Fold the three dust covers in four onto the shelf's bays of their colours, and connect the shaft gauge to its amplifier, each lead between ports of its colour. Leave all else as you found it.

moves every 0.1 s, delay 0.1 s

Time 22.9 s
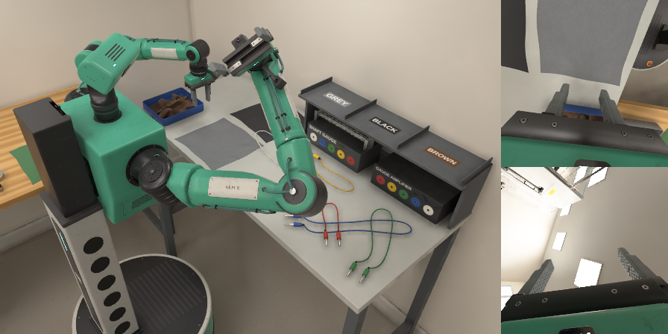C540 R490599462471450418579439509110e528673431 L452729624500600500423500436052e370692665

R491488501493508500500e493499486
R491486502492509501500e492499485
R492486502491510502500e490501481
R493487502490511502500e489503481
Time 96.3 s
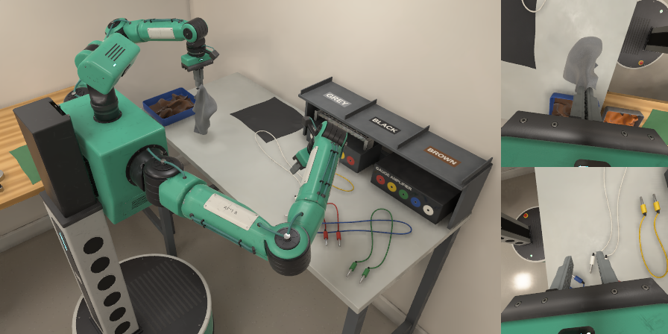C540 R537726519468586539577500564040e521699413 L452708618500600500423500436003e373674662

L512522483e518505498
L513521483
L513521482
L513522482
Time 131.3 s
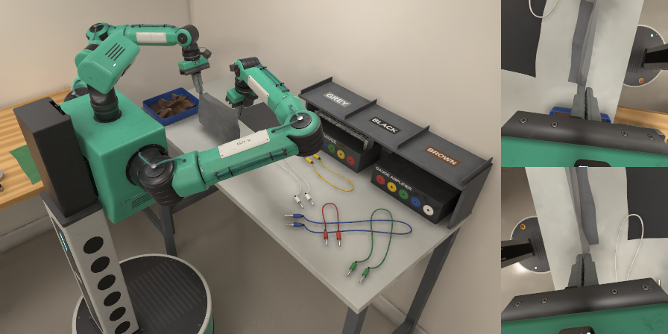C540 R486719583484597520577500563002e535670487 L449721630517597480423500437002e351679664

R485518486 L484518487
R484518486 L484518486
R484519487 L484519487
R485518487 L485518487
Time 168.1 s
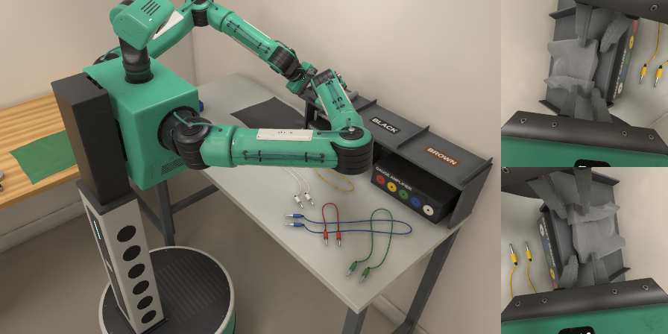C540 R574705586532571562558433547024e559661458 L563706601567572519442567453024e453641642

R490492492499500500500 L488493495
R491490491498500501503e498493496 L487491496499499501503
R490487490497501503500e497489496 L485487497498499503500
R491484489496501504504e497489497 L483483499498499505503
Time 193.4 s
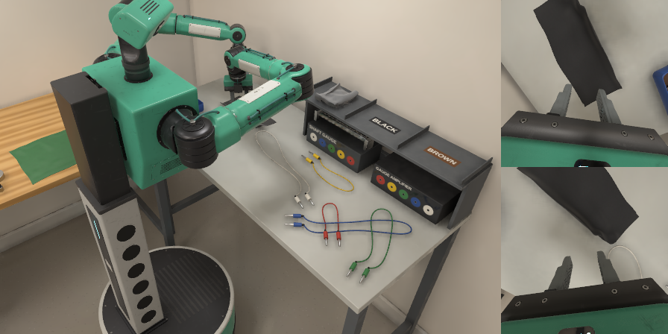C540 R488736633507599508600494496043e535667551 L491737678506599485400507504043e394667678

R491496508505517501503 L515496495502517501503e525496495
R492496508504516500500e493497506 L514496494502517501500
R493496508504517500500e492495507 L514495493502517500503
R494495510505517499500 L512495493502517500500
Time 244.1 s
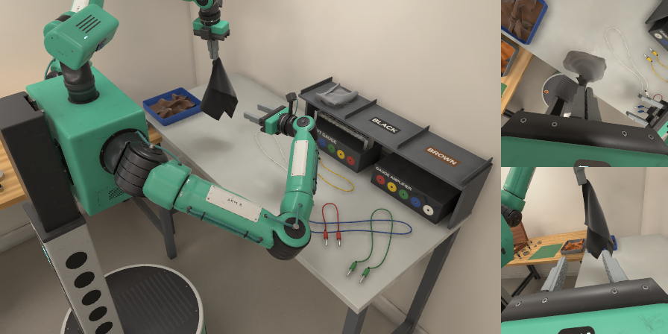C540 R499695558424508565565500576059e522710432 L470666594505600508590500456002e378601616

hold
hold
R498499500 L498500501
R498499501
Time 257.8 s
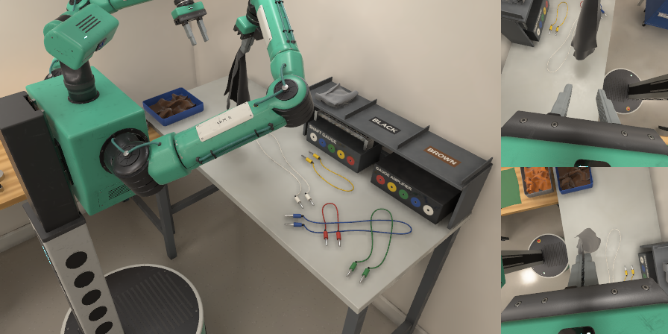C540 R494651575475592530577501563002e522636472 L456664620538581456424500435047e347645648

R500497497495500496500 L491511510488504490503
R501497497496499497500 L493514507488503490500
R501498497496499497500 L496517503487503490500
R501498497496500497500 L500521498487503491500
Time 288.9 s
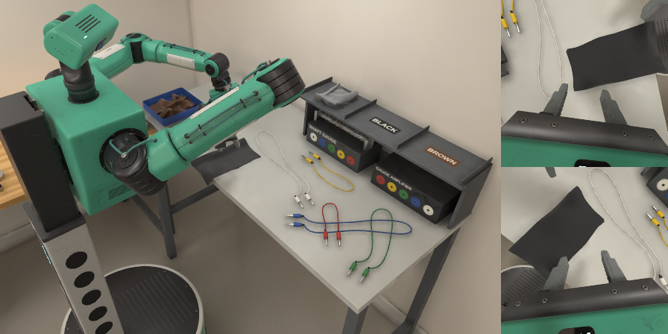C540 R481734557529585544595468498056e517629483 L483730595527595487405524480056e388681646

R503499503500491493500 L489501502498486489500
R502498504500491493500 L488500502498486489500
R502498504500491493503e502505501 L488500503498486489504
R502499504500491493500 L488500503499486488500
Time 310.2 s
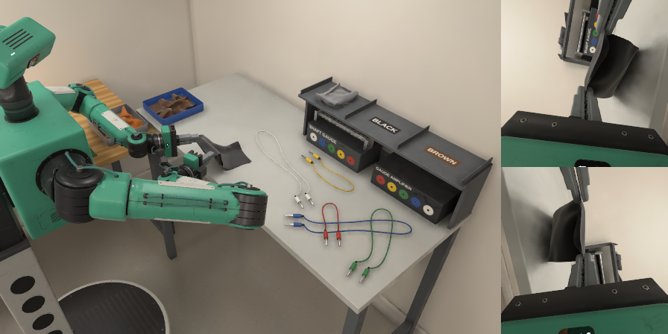C540 R465734553552509585508400506002e497696445 L453734575595508530493600495002e332719618

R514469510496498507500e505470492 L512470509495499507500
R514468510496498507500e504469492 L513469509495499507500
R514469510495498508500e503467493 L512470508495498508500
R515469510495498508500e502466494 L512470508495498508500
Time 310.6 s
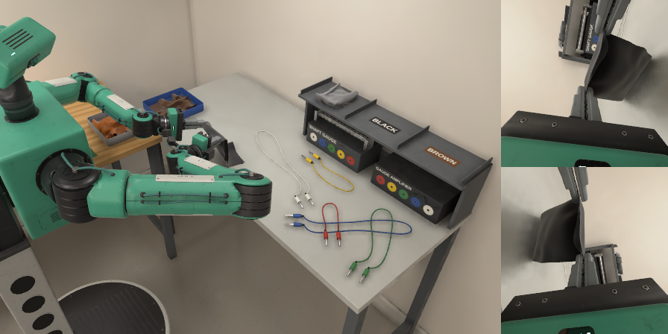C540 R471722558549519585517402513002e499683442 L459722579593519532484598488002e338708622

R514470510495498508500e501466494 L512470508494498508500e510484504
R514470510494498508500 L512470509494498508500e515472504
R514469510494498508500 L512470509494498508500e516465505
R514470510494498508500 L512470508495498507500e516467503
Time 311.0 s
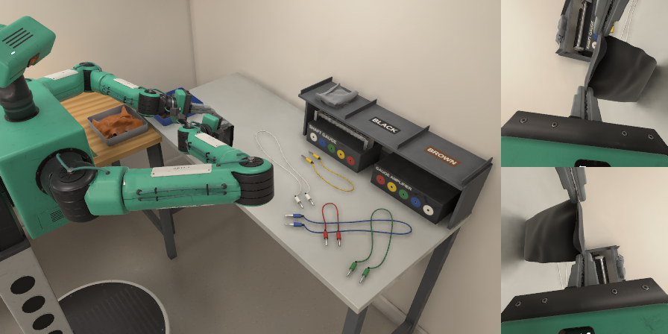C540 R477709563543532584527406521002e500668439 L465709583589532532473594479002e344698624

R513468510495498507500 L512469508495499507500e513473501
R510468509495498507500 L510469508495499507500e512474500
R509466508496499507500 L508467507495499507500
R508466506496500506500 L507467506495499506500
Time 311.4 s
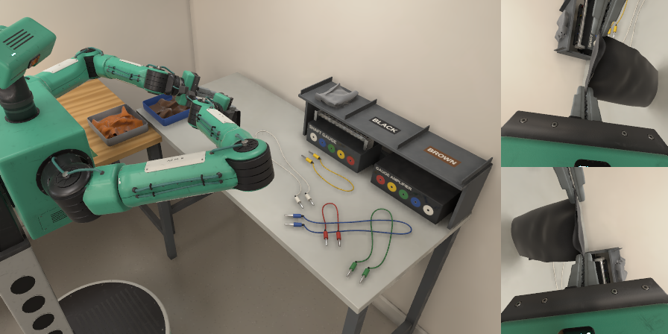C540 R483697567537543582536412530002e498654437 L470697587584544531464589471002e350685625

R507466505496500505500 L506467505496500505500
R505468505496500505500 L506470504496500505500
R503476504497500504500e493479503 L504476503497500503500
R502483503 L502484502498500502500
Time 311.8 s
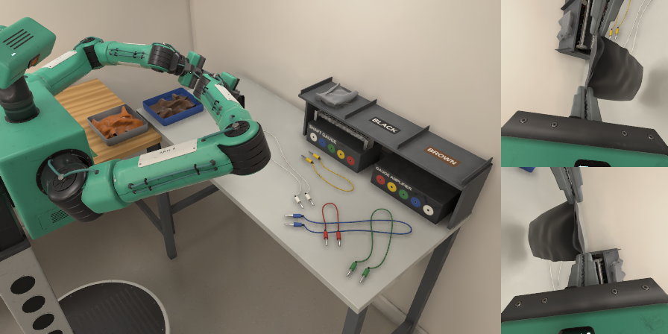C540 R487684570533551579543417535002e495642437 L473683590580553529458584465002e354675624

R501492501499500501500 L500492501
hold
hold
hold
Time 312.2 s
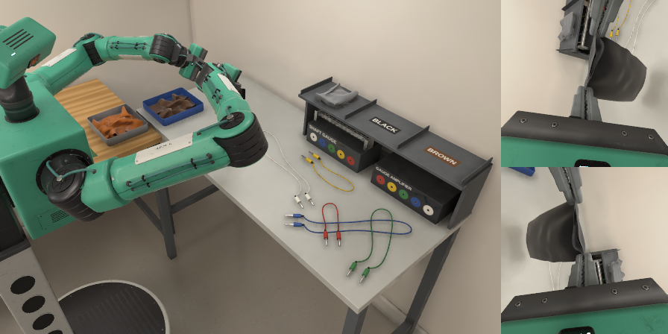C540 R487679571532553578545419537002e493638438 L474679590579555528456582464002e355672624

R499499499
hold
L499499500
L499499501
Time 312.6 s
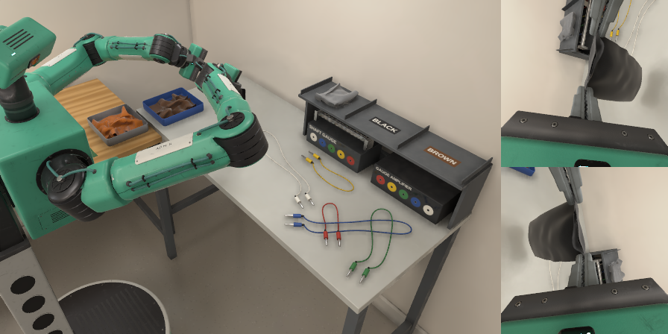C540 R487679571532553578545419537002e493638438 L474679590579554528456582464002e355673624

hold
hold
R499499499 L498499499
hold
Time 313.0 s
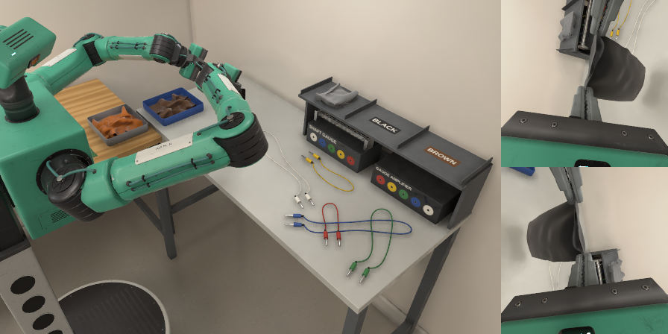C540 R487679571532553578545419537002e493638438 L474679591579554528456582464002e355673624

hold
hold
B501498500
B504492500
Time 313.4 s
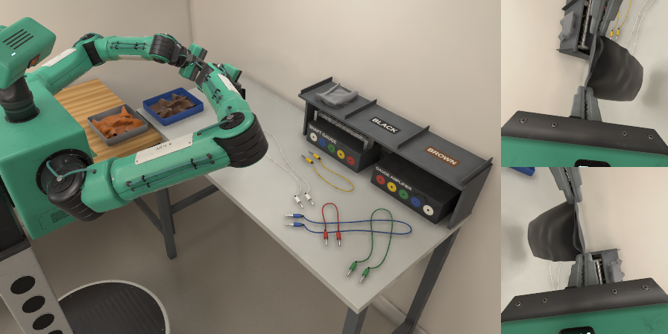C540 R487679571532553578545419537002e493638438 L474679591579554528456582464002e355673624

B508484500
B512476500
B516468500
B520461501
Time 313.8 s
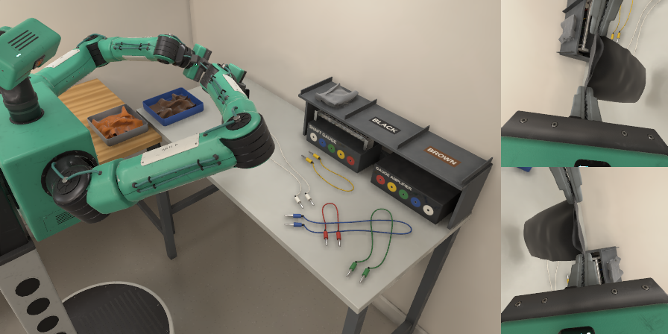C540 R493679568532554578545419537002e500638435 L479679588579554528456582464002e361673621

B524455501
B526449500
B529444500
B531440501
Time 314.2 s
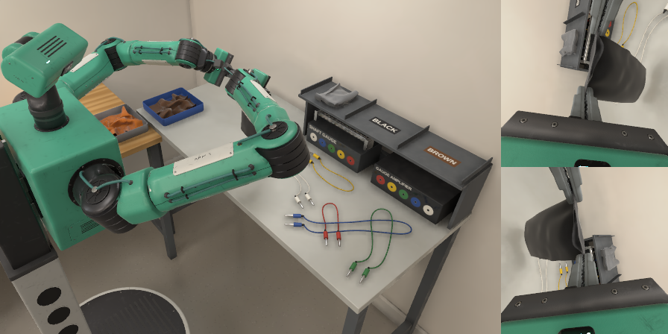C540 R512679560532553578545419537002e519638427 L499679580579554528456582464002e380673613

B532438501
B532437500
B533435500
B533436501
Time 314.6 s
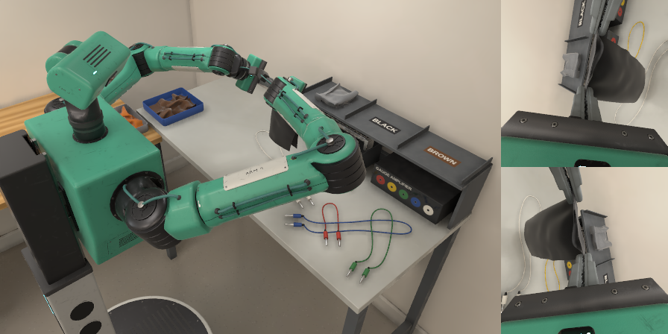C540 R539679549532553578545419537002e545638416 L525679569579554528456582464002e406673602

B532438500
B530441500
B529444500
B527448501
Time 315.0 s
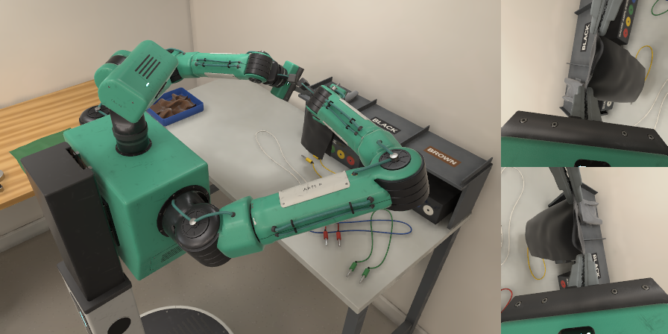C540 R566680537532553578545419537002e573638404 L553680557579555528456582464002e433673590

B523455500
B520461500
B517467500
B513475501
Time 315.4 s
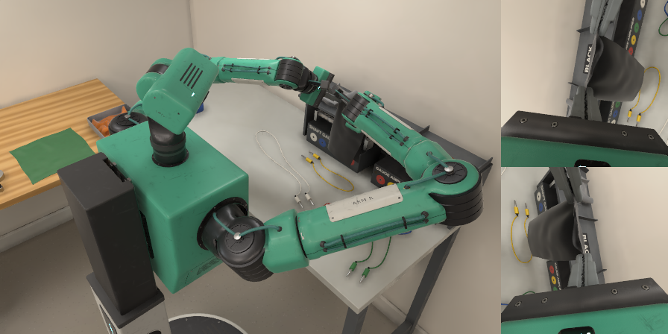C540 R587680528531553578545419537002e593638395 L574679548579555528456582464002e454673581

B508483500
B504492500
hold
hold
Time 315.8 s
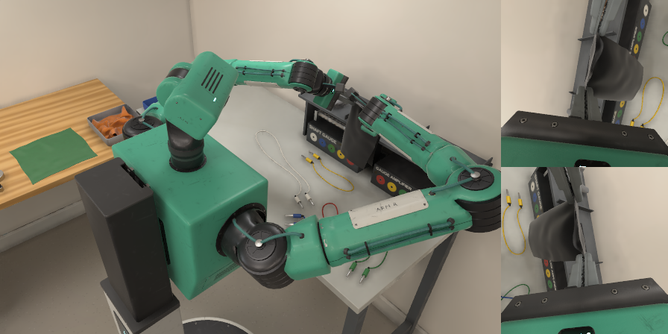C540 R595680525531553579545419537002e601638392 L582680545579555528456582464002e461673578

hold
hold
hold
hold
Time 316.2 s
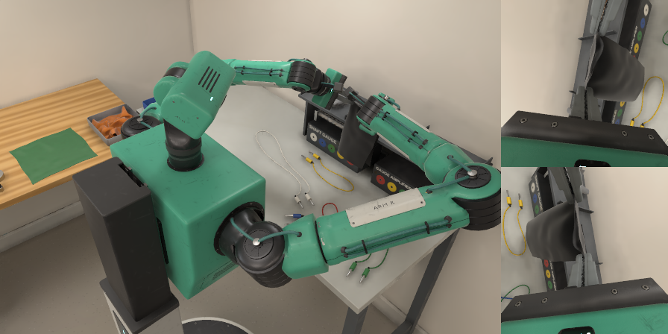C540 R594679525532553578545419537002e601638392 L581679545579554528456582464002e461673578

hold
hold
hold
hold
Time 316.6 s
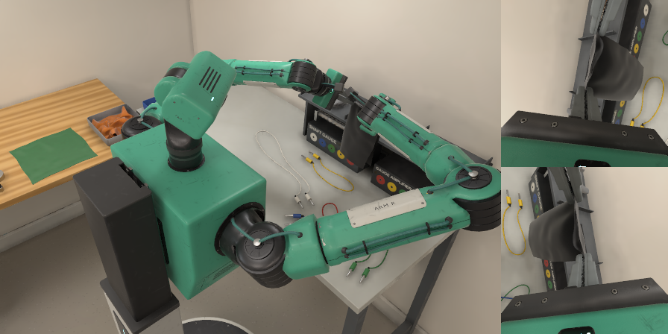C540 R594679525532553578545419537002e601638392 L581679545579554528456582464002e462673578

hold
R502498502 L502498502
R504497505 L505497505
R509496510 L509496510
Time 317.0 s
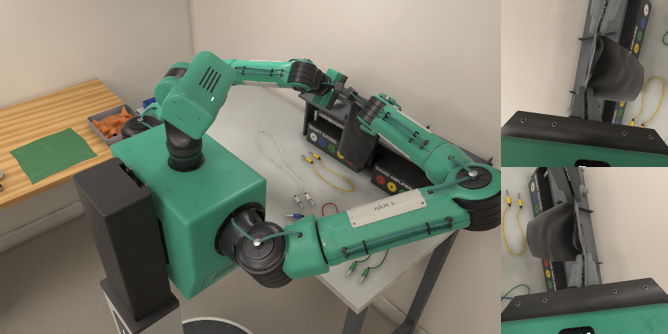C540 R595679526532553578545419537002e601638393 L581679546579554528456582464002e462673578

R512496513 L512495513
R515495516 L515494515
R516494516 L516494516
R517494516 L517494517500501500500
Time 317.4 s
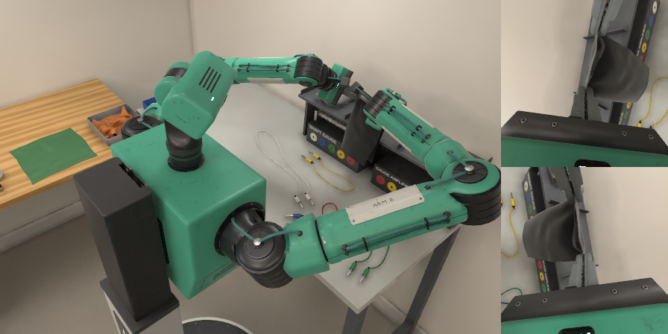C540 R600678531531554578545419538002e601638397 L587678551579555528456582464002e464672577

R516495516e497498517 L517494516
R517496516 L518495515
R518497515 L518496515
R519498514 L519497515
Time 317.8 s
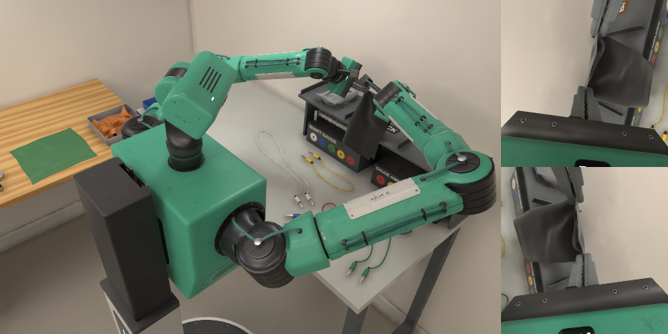C540 R607676539531554578545419538002e600638402 L594676558579555527456582464002e468671575

R519497515 L519497514500500499500
R519497515 L518497515
R519499515 L518497515e513496493
R518500515e497506519 L518499516
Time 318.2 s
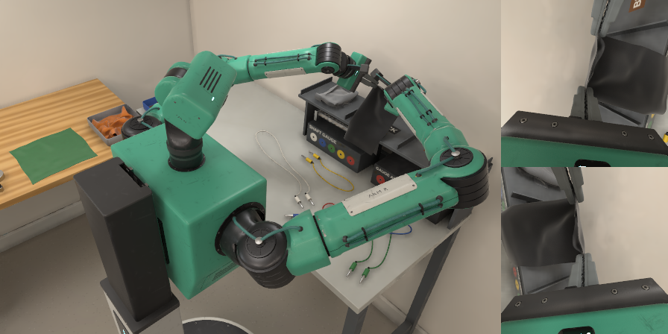C540 R616675545531554578545419538002e600640408 L603675565579555527456582464002e473671573

R519500514e497506520 L519499515
R518501514 L519500515
R518502514 L518500515
R518502514 L518501514
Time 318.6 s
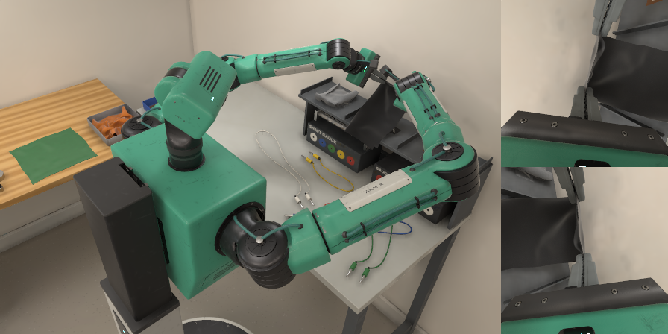C540 R624676552531554578545419538002e599642415 L611675572579555528456582464002e478670570

R517501513 L516501513
R512500509 L512500509
R507500505 L506499506
R502498502 L502498502
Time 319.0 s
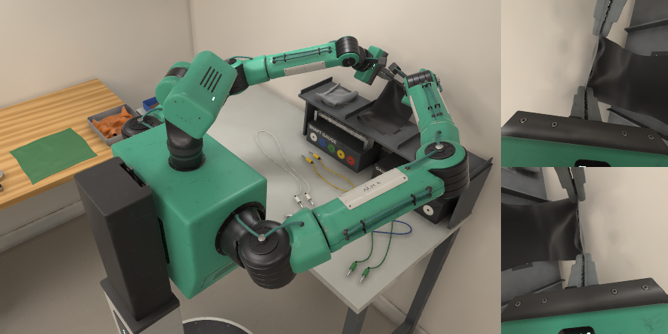C540 R631677558531554578545419538002e598647422 L618676578579555527456582464002e484670566

hold
R499499499500501500500
R499499499
L499499500
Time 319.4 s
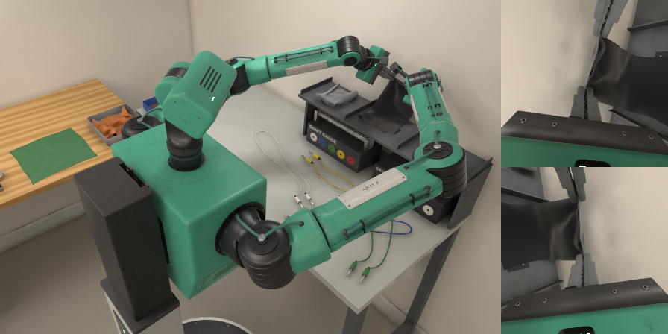C540 R632677559532554578545419537002e598647423 L619676579579554528456582464002e485670566

hold
hold
hold
R498498499 L499498498
hold
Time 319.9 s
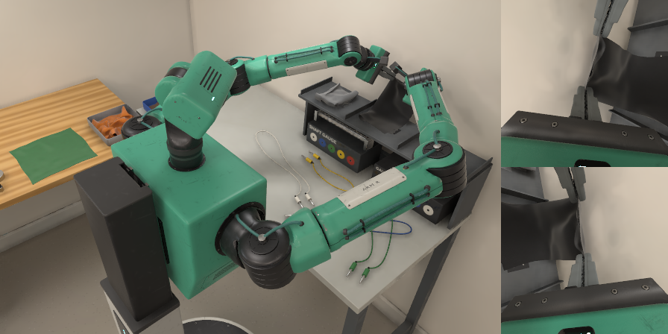C540 R632677559532554578545419537002e598647423 L619676579579554528456582464002e485670566

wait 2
R498499499
hold
R499500499 L499500500
R499503500 L499503500
R499507501 L499506501
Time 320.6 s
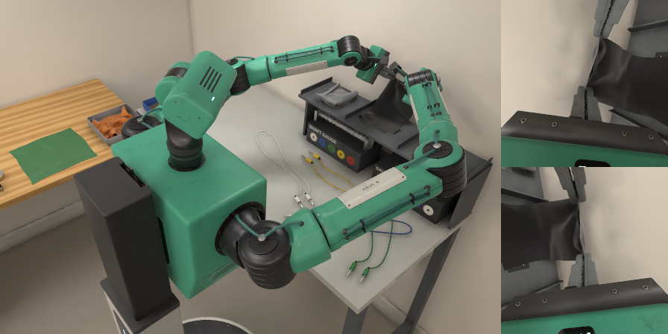C540 R632677559532554578545419537002e598647423 L619676579579554528456582464002e485670565

R499511502e499507507 L500511503
R499514503500500499500e498506507 L499514503
R496515502 L496515501
R492514499501500499500 L493514499500500499500
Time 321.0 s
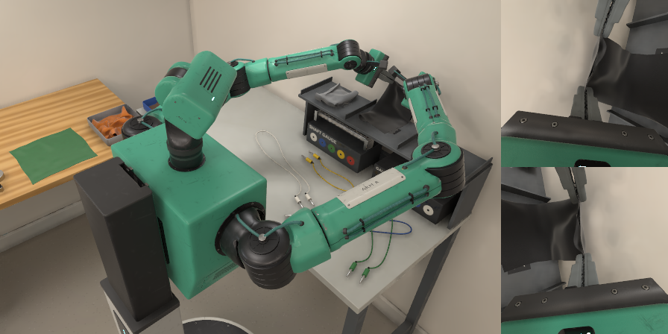C540 R632681560532553578545419537002e597648424 L620680580579554528456582464002e485672566

R488511495502501499500 L489511496501500498500
R485510492502501498500 L486510494502501498500
R484509492 L485510492502501498500
R485510492501500498500 L485510493
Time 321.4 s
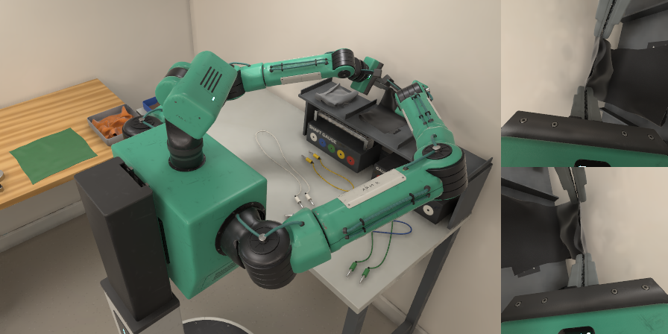C540 R629687559534551579544417535002e598648422 L616686579580552528458584466002e480676569

R486511492501500498500 L487511492501500498500
R486512491501500498500 L487511492502500498500
R486512491501501498500 L487511492502501498500
R487512491502501498500 L487512492501501498500e489508505
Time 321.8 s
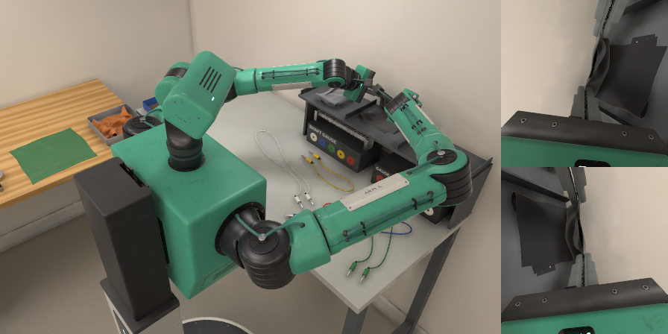C540 R624691556535549580542416534002e600650419 L611691576582550529460585467002e474681572

R488513493 L488513492501500498500
R489515493501500499500 L489514493501500499500
R489515493501500498500 L490515493501500499500
R490516493 L490515494501500499500
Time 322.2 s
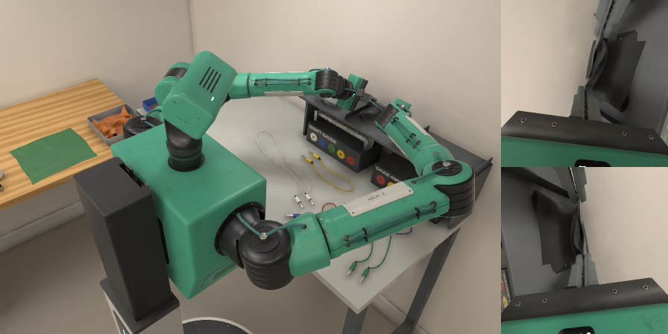C540 R618698553537546581540414531002e602655416 L606697573583547529462587469002e469685574

R491514493501500499500 L491514494501500499500
R492512494501500499500 L492512495501500499500
R493509496 L494509496
R495506497 L496506497
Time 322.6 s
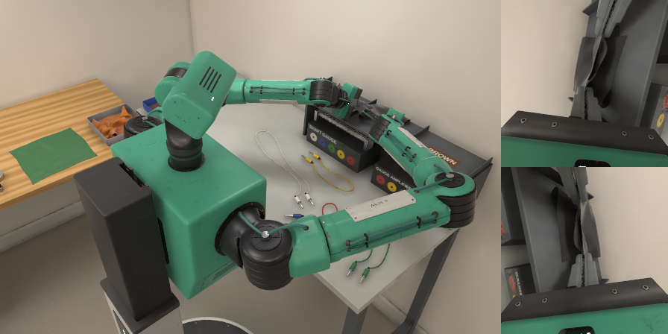C540 R615704550538544581538412530002e604661414 L602703571584545530463588471002e466689575

hold
hold
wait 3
R500499500
hold
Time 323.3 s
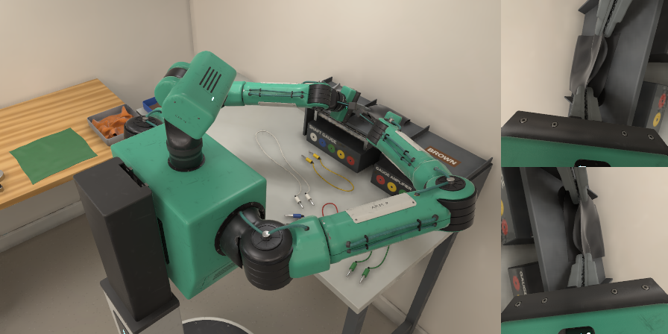C540 R614706550538544581538412530002e604663413 L602705570584545530463588471002e465691575

hold
hold
R499498499500500499516 L498497499500500499516
R499497499 L498496499
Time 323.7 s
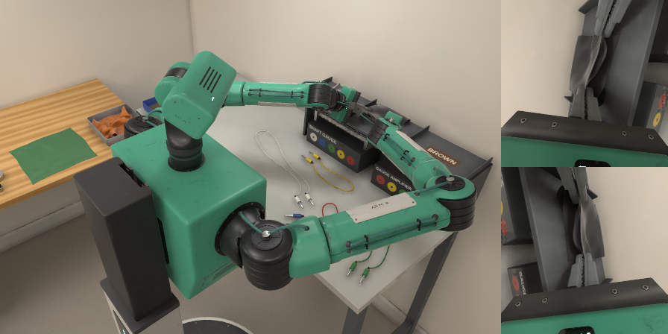C540 R614706550538544581538412530003e604663414 L602705570584545530463588471002e465690575

R499497499 L499497499
hold
hold
hold
R497498498e499496502 L497499498
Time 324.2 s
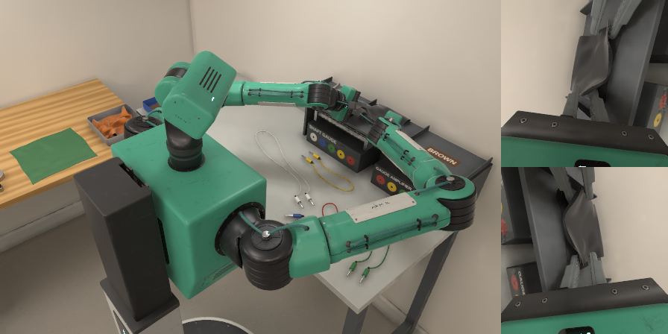C540 R614705550538544581537412530018e604663414 L602704570584544530464589471018e465690575

R494498496 L494498496
R491497493 L491497493
R489497490500500500503 L488497490500500500503
R487495488500500501500 L486496488500500501500
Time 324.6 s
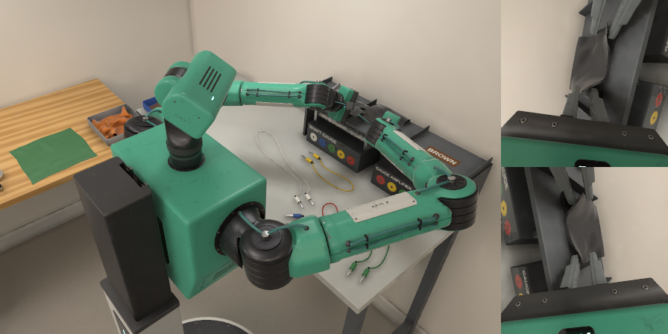C540 R611705548538544581537412530018e604661413 L599704568584544530464589471020e464691576

R485493488499500502505 L485494488500500502505
R484489488498500503500 L484490487498500503500
R484485487496500504505 L483486487496500505505
R485482488494501506500 L482483492496500507500
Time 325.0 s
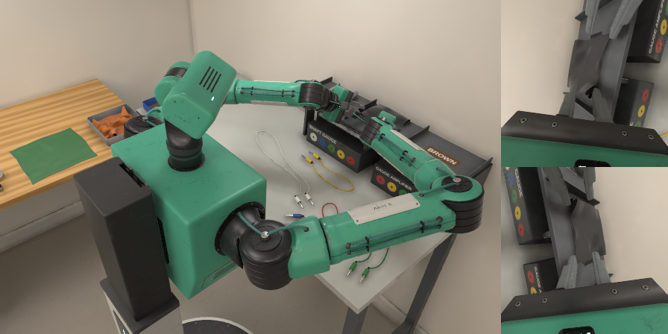C540 R605701543537547580540414532031e605659409 L593701563583548529461587469032e461689577

R487481490492502507504 L481481499495499509504
R492481493489503507500e490468508 L479482508495498511500
R497481496487504507503e488468512 L478483515495497513503
R499481497486505507500e487471515 L478483521495496514500
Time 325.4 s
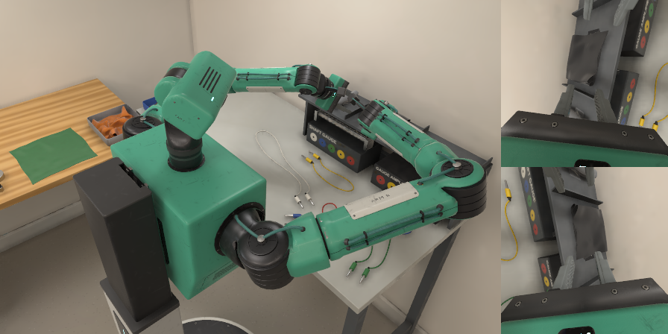C540 R602694539535561572549423541038e602648408 L585694564575561527450578462039e458682579

R499483496486505507504 L478483522495496515504
R500482496485505507500 L478483522495496515500
R500481496485505507503 L478483521495495514503
R499481496485505507500 L478482521495495514500e503477498
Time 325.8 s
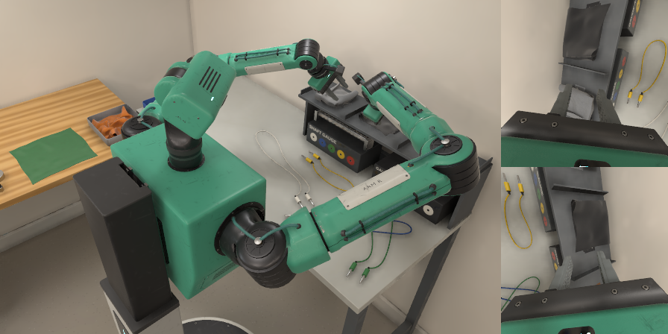C540 R602687538533577554559439552045e597637414 L576687574559577526438563453046e457673580

R498481496486505507504 L477482521495496515504
R498483495486505506500 L478482521495496514500
R499483495487504506500e487491523 L480484519496496513500
R499487496490503504500 L485488514497497510500
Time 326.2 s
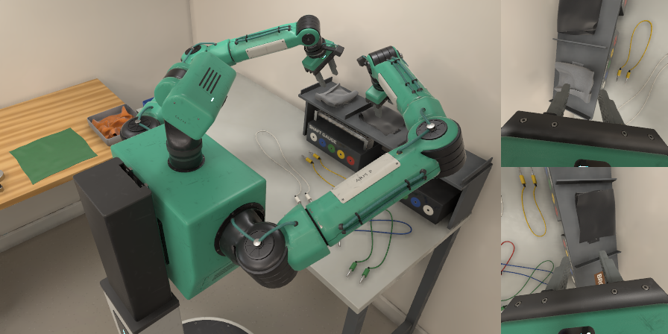C540 R602680536528590534569456558049e592633423 L566680583540589522430545444049e457664579

R500491497494503503500 L489491508498498507500
R500496498 L494496503
R500497498
hold
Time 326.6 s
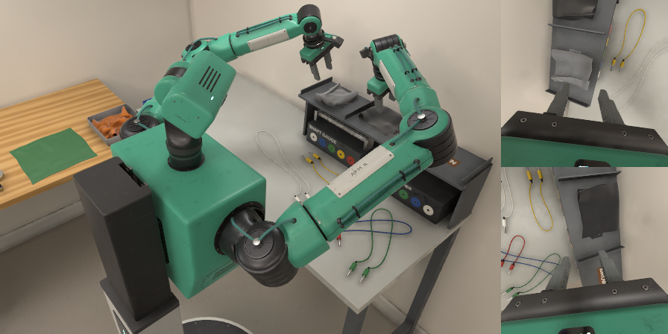C540 R602677536526593526572464559049e589630427 L562677587532592521428538441049e458660578

hold
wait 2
L500499499
L501499499
hold
